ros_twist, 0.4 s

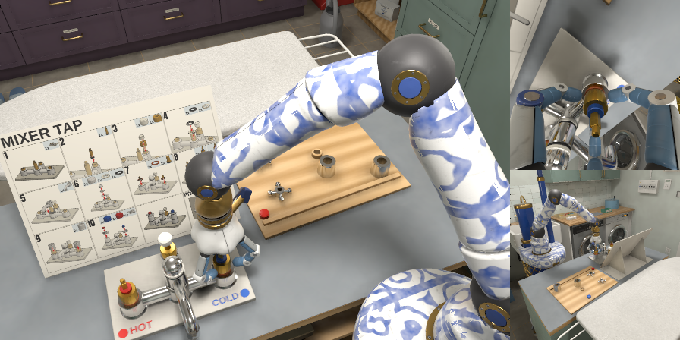R 365 339 65, 0 0 -100, -99 -13 0, 41, tips 0 -29 133, 24 14 132, -24 14 133. Base. Camera -121 432 853, 64 -22 -73, -35 -94 -3

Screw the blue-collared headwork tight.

twist: {linear: {x: 0.000, y: 0.000, z: 0.001}, angular: {x: 0.00, y: 0.00, z: 0.02}}
gripper: {position: 0.037}
thumb: {thumb_x: 0.000, thumb_y: 0.010, thumb_z: 0.000}
index: {index_x: -0.005, index_y: -0.003, index_z: 0.003}
middle: {middle_x: 0.008, middle_y: -0.003, middle_z: 0.000}
cmd_vel: {linear: {x: 0.000, y: 0.000}, angular: {z: 0.000}}
